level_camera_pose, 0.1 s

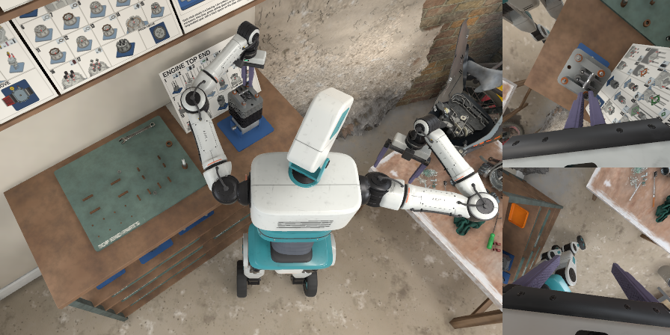R 570 1287 634, -10 98 -18, 87 0 -49, 128. L 8 1199 986, 0 100 0, -98 0 21, 12. Base. Camera 1465, 2 89 45, 100 -2 0
R642822409490598482587500451128 L502800496500600500402500521012 B500500500

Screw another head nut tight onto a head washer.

R642822408 L502800496500600500404500527027
